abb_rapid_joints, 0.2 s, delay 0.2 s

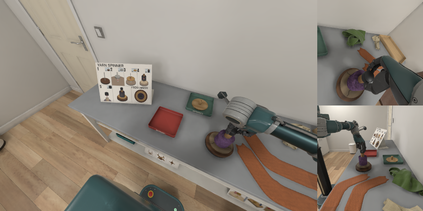R joints 86 47 -93 119 54 -107 122, 499 -183 175, 0 0 -100, 59 -81 0, 33, tips 15 22 124, 24 70 125, 6 69 126, -10 40 66, -22 39 59. Torso joints 694. Base. Camera 124 30 633, 60 29 -75, 43 -90 0
MoveAbsJ [85.9,47.3,-93.2,119.0,53.7,-107.4,122.4], vmax, fine, tool0;
g_MoveTo 32.7;
Set_thumb [14.5,21.6,124.4];
Set_index [24.1,69.8,125.4];
Set_middle [6.3,68.8,125.8];
Set_ring [-9.8,39.9,65.6];
Set_little [-21.5,38.7,59.3];
Set_torso [693.9];
Set_base [0.0,0.0,0.0];

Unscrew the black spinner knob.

MoveAbsJ [87.6,56.2,-95.6,125.3,47.6,-89.8,98.7], vmax, fine, tool0;
g_MoveTo 15.3;
Set_thumb [16.8,39.5,120.3];
Set_index [23.0,63.7,123.5];
Set_middle [6.3,61.8,122.5];
Set_ring [-9.8,39.9,62.6];
Set_little [-20.4,39.9,55.9];
Set_torso [693.0];
